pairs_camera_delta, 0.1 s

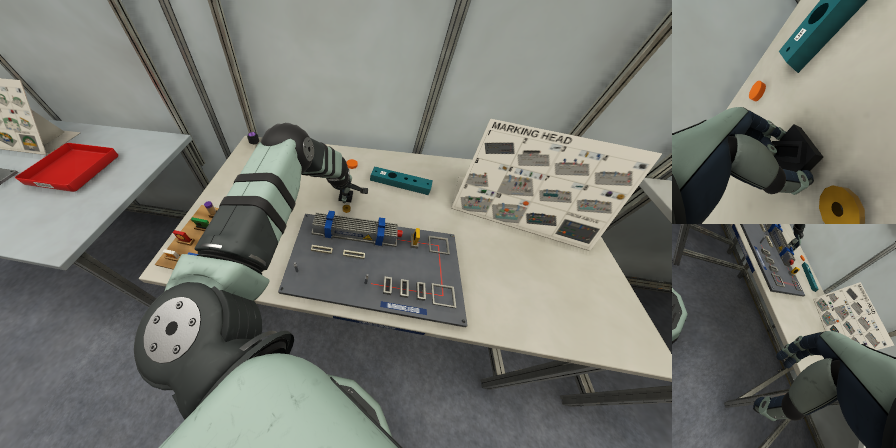R 543 434 255, 0 62 79, -26 -76 60, 51, tips 12 8 104, 20 71 105, 5 71 105, -8 34 56. L 36 -108 899, 0 62 79, -20 77 -61, 31, tips 13 -10 105, 13 -72 108, 5 -36 61, -8 -34 54. Base. Head 40 52. Camera 653, 0 -62 -79

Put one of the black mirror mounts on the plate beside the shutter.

R: position x=+0 y=+0 z=+0 grip=+1 thumb thumb_x=+0 thumb_y=-1 thumb_z=+0 index index_x=+0 index_y=+0 index_z=+0 middle middle_x=+0 middle_y=+0 middle_z=+0 ring ring_x=+0 ring_y=+0 ring_z=+0 | L: position x=-1 y=+0 z=+0 grip=+9 thumb thumb_x=+0 thumb_y=+3 thumb_z=+0 index index_x=+0 index_y=-9 index_z=-2 middle middle_x=+0 middle_y=+0 middle_z=+2 ring ring_x=+0 ring_y=+1 ring_z=+1 | base forward=+0 left=+0 turn_left=+0.0
